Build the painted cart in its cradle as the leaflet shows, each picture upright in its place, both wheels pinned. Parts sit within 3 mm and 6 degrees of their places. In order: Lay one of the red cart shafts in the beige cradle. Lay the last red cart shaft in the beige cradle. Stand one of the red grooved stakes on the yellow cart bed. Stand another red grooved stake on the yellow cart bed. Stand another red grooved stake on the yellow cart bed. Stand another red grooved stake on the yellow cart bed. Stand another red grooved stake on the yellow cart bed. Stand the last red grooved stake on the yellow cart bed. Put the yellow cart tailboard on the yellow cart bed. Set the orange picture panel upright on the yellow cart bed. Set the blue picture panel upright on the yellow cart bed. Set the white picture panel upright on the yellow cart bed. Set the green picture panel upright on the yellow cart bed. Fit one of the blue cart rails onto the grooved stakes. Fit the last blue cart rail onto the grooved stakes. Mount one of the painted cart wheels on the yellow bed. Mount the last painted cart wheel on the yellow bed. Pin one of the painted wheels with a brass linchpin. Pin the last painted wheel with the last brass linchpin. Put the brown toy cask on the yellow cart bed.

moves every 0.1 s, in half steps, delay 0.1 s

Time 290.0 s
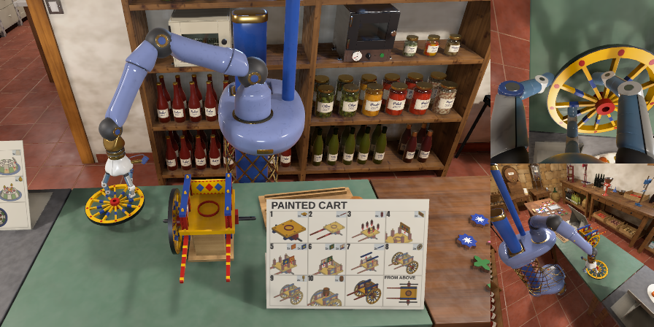C537 R385723509498600495477494403064t500461646i535521646m465520646e427607560

hold
R500468500e504484514
R501434502
R501408502
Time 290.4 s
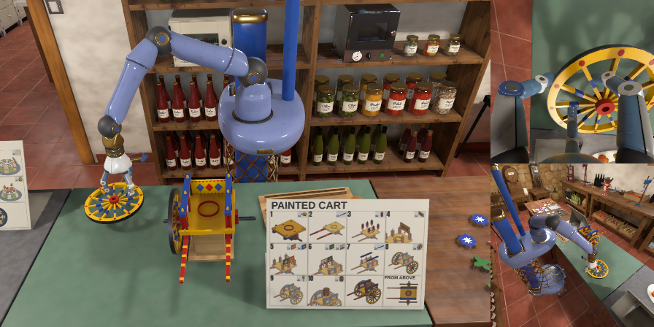C537 R385717509498600495477494403064t500461646i535521646m465520646e428603562

R500396500
R504392500500498500500
R512390500501496502500
R524394501501492506500e547436518
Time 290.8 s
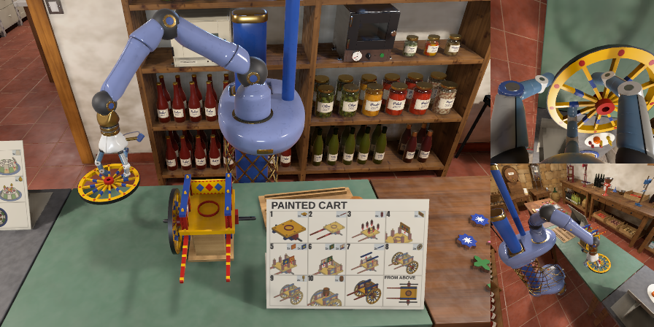C537 R386694509497600495478494403064t500461646i535521646m465520646e436590565

R540398501503486512500e558430518
R562410501506478517500
R580422499507474522500
R588432501508472524500
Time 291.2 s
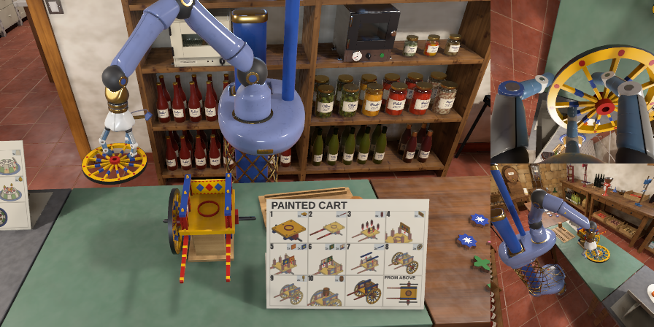C537 R400673509482598498495497400064t500461646i535521646m465520646e452574568

R589438506509472525500
R590442505509470525500
R593444501510470524500i466478484
R591446497510472524500
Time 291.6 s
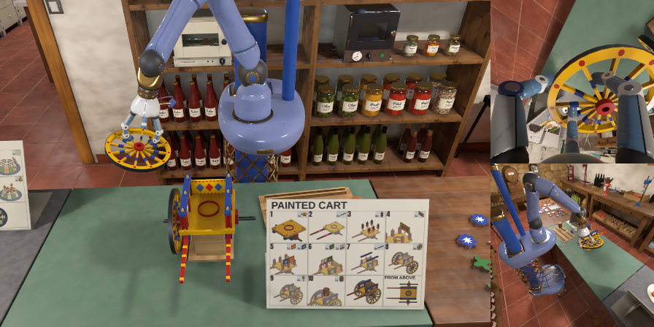C537 R417662510466594499514504401064t500461646i535521646m465520646e478561568

R589448496510472524500
R586454493512472523500
R582462491515474524500
R580468488516474525500e600504506
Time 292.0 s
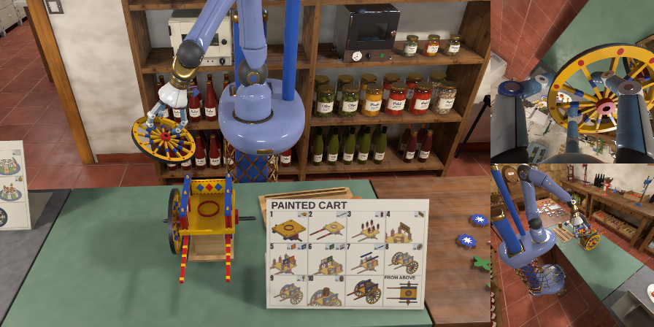C537 R435652508450586499531517407064t500461646i535520646m466521646e505557568

R579472486516474525500e590508507
R579472486518476524500i465480483e578510512
R578472484518476524500e568512514
R576474483519478523500e554514511
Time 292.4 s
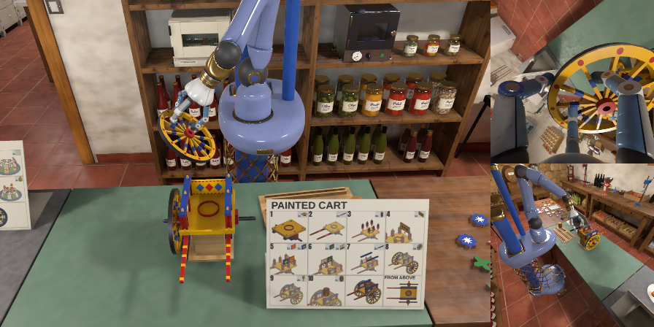C537 R451646504434575499542536417064t500461646i535520646m466521646e523559570

R577478480520480525500e540512503
R572484476522480524500e530510495
R571486474522480524500e531512485
R570490468522482524500t500527491i464481483m534478483e542518476
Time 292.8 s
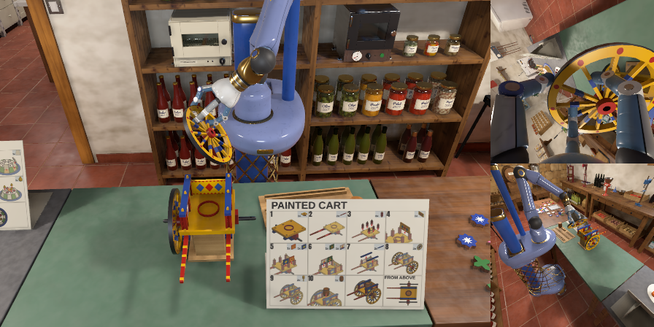C537 R466642499422562500545557432064t500461646i535519646m466521646e531562569

R570492465523482526500
R568498465525484525500
R567502467527486523500
R566508463527486523500
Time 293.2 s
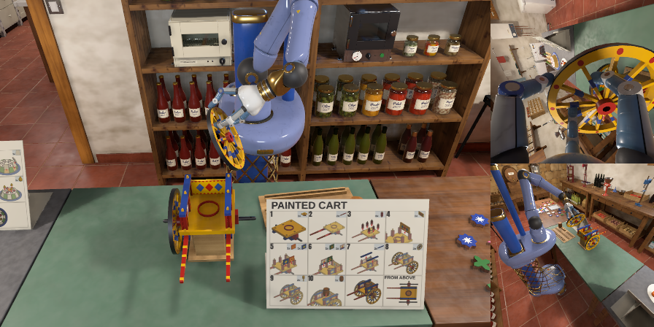C537 R482641491410545501539579452064t500461646i535520646m465521646e545569561

R567512460527486523500
R562516459527488523500
R557518459528490525500
R556518458528490525500i464482484m534477483
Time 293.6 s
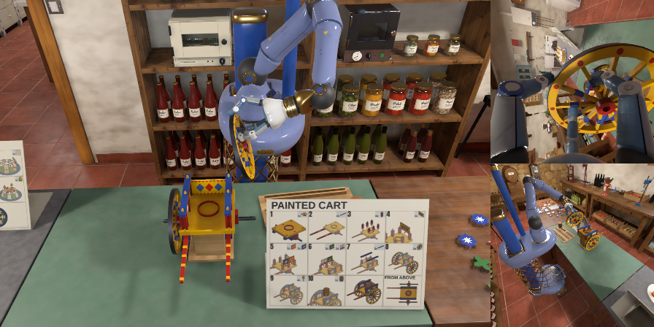C537 R494644483404530501528591471064t500461646i535520646m465521646e560583552

R557520459528490525500
R556532458527490523500e538568459
R552548455527490523500e538580455
R543572452522492519500e545602460
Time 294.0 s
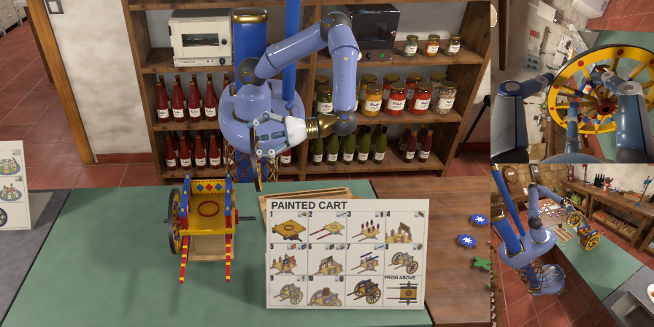C537 R505651473401512499512599492064t500461646i534520646m465521646e569599543

R532592454513494513500e539612457
R517606459506496506500
R504610465
R499606468
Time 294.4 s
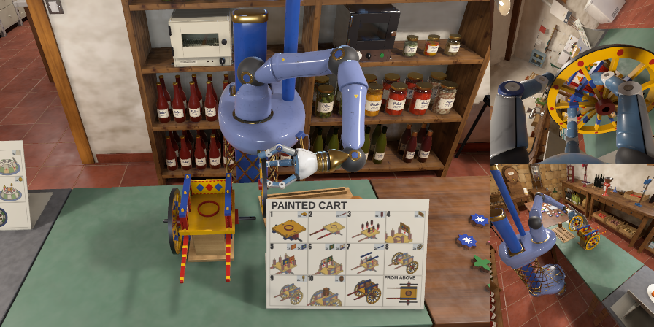C537 R510672464400506498506600500064t500461646i534520646m465521646e574621533

R500600469
R502582473
R502562477e485546469
R500532488e490522480
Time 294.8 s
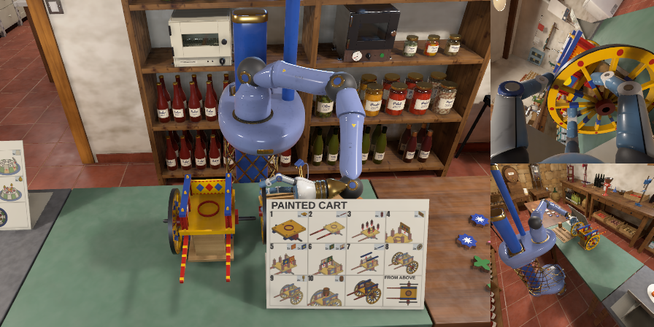C537 R510690459400506497506600499064t500461646i534520646m465521646e571636525

R500510496
hold
hold
hold
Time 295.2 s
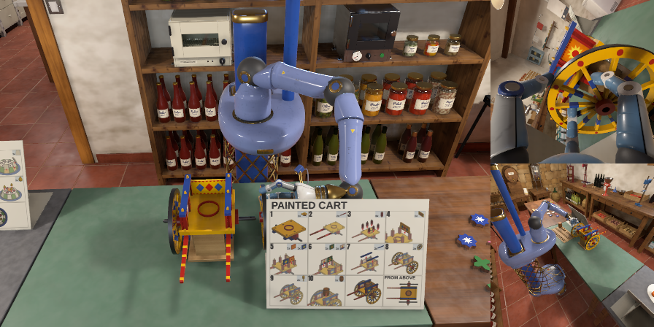C537 R510692458400507497507600499064t500461646i534520646m465521646e571637525

hold
R494500499499500503500
R489504497
R490504499499500503500
R493500500
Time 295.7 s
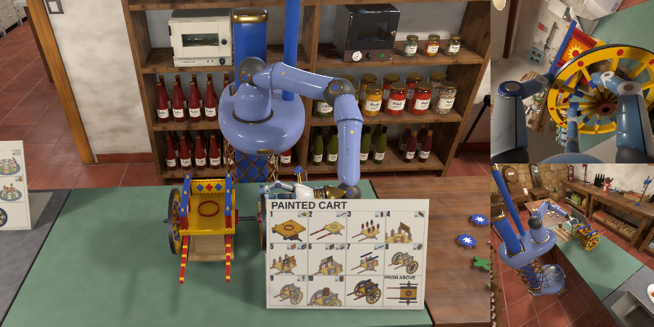C537 R508692458400505497505600499064t500461646i534520646m465521646e571638524

R494498499
R494498499
R494498499
R493498500
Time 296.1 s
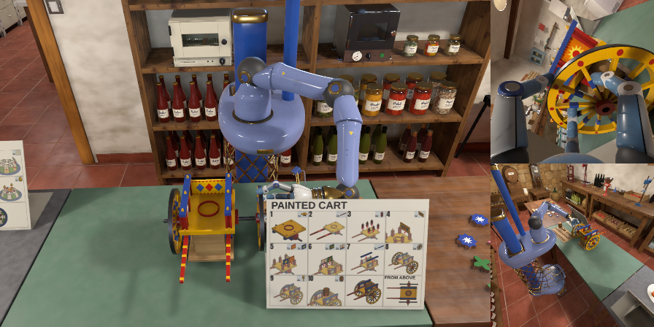C537 R507692457400505497505600499064t500461646i534520646m465521646e570638524

R490498499
R487500499
R487500499
R488500500
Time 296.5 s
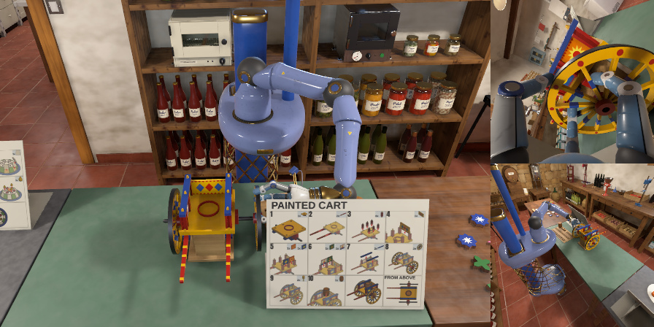C537 R505692457400505497505600499064t500461646i534520646m465521646e570638524

hold
hold
hold
hold
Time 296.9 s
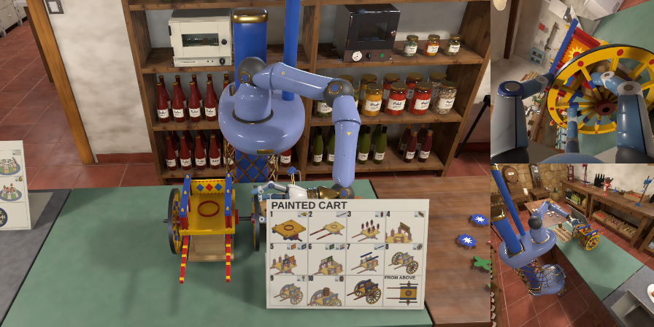C537 R504692457400505497505600499064t500461646i534520646m465521646e570638524

hold
R491500501
R484500501497500499500
R477498500
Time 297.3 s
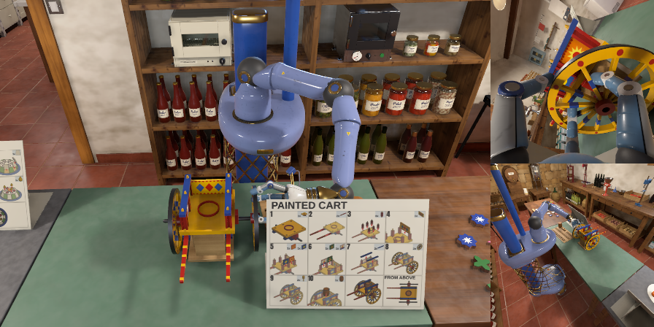C537 R502692457400505497505600498064t500461646i534520646m465521646e570638523

R474498500
R474500500
R476500499
R478498499e494490494
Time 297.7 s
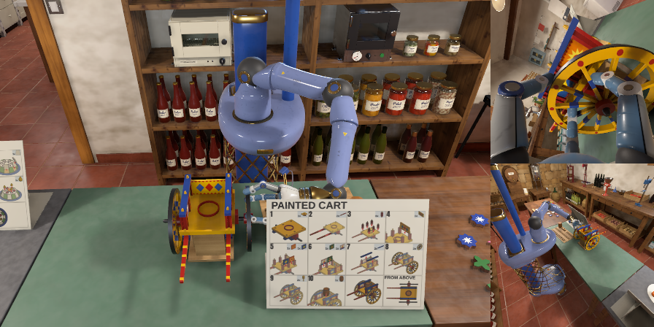C537 R497692457400505497505600498064t500461646i534520646m465521646e569638523

R483498499
R490498499
hold
Ri466482484m534477482
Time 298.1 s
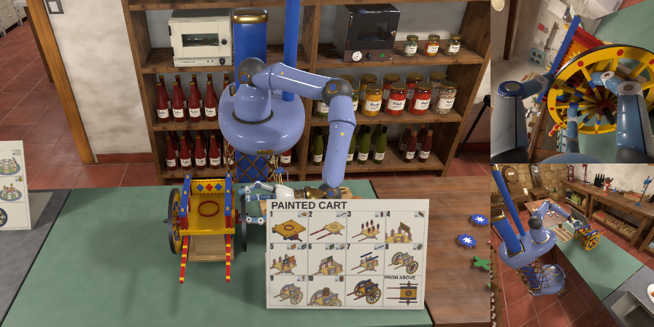C537 R495692457400505497505600498064t500461646i534520646m465521646e569637522

hold
Rt500521494i473486490m527482489
Rt500507499i491495498m510494498
R500500500t500499500i501500500m501500500
Rt500499500i502500500m500501500
Rt500498500i502500500m499501500
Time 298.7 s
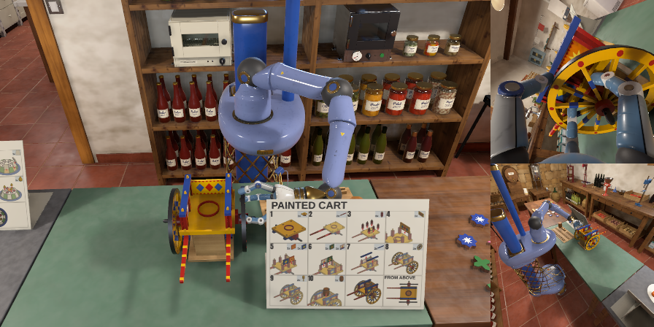C537 R495692457400505497505600498067t500459646i535521646m463522647e569637522

Rt500498500i501501500m499500500
Rt500495500i504502500m496501500
Ri505502500
Rt500496500
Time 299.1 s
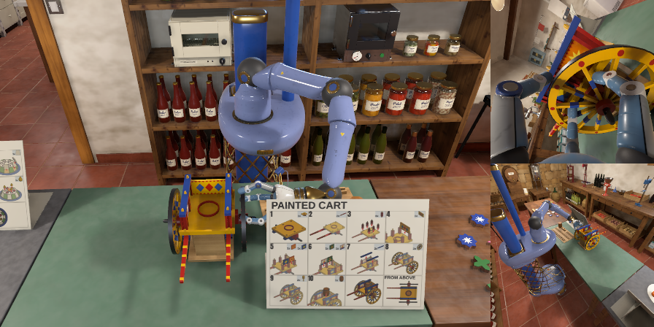C537 R495692457400505497505600498075t500455646i539523646m460523647e569637522

Ri502501500m499501500
R503500501
R516500499
R531500500
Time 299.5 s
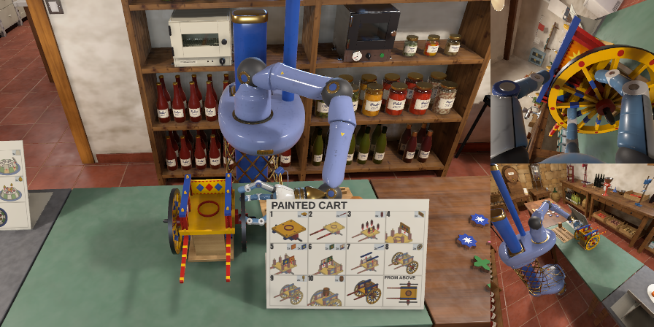C537 R495692457400505497505600498078t500453646i541524646m459524647e569637522

R542500502
R545498505
R530498502
hold
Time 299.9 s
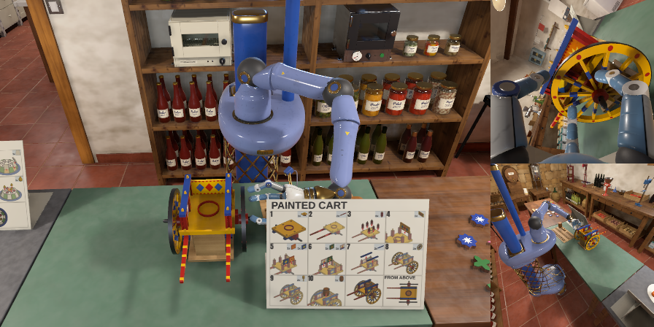C537 R504692458400505496505600498078t500453646i541524646m459524647e570638524

hold
hold
R513504506501500490500t500503500i498498500m502499500
R526508512503500479500t500508500i493496500m507496500
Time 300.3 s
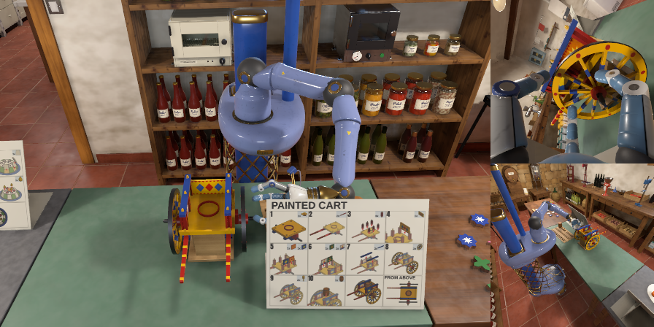C537 R504692458400506497506600498078t500453646i541524646m459524647e570637524

R536508515505500471500t500512500i490494500m510494500
R542510518505500466500t500512500i490494500m510494500
R548512520505498464500t500511500i490494500m510494500
R549512519504498462500t500511500i490494500m511494500e502446522
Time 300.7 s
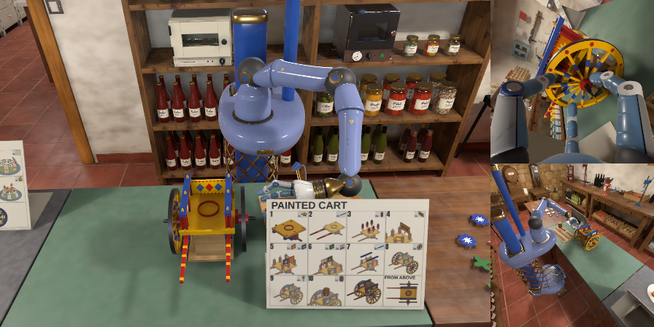C537 R513695461404527496527596500055t500466646i532518647m468518647e571625527

R548512517504500462500t500511500i490494500m511494500e505456527
R547510515504500462500i492496500e500456523
R546510516504498462500t500507498i490495497m509494497e498454523
R545512519506498461500t500501500i498499500m502499500e500460526
